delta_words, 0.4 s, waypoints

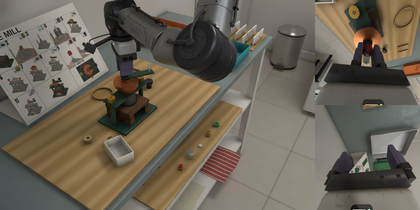R -497 300 600, 0 100 0, 85 0 -53, 94. L -101 481 822, 0 100 0, -35 0 94, 25. Base. Camera 1526, 0 60 80, 100 0 0

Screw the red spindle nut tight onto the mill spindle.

R right 0 L right 1 down 4 cw 55 close 11 B500500500
